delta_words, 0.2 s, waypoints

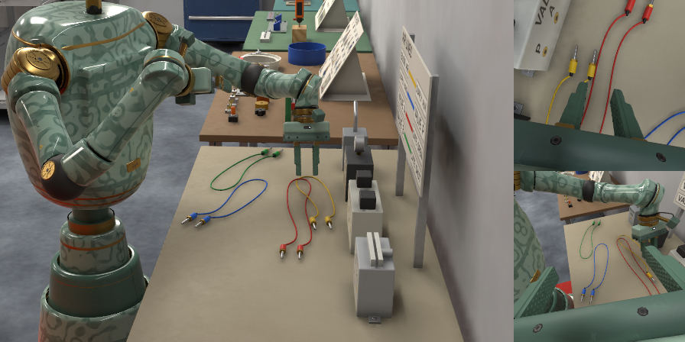R -121 461 1619, 27 40 88, 96 -13 -23, 110. L 123 720 1792, 2 93 -36, -100 -1 -7, 30. Base. Camera 851, 0 37 93, 100 0 0

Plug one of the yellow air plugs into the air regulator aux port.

R right 0 L right 11 down 32 near 2 tipaway 0 B500500500
